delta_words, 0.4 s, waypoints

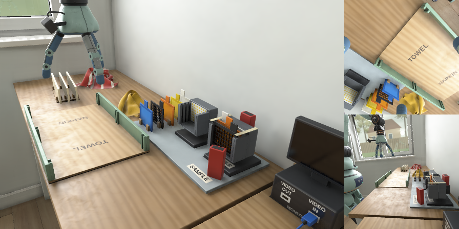R -213 175 630, 0 100 0, -69 0 72, 142, tips 0 -82 147, 71 41 147, -71 41 147. Base. Camera 462, 1 41 91, 100 -2 0

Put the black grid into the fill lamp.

R right 0 tipaway 0i500500500 B604514500
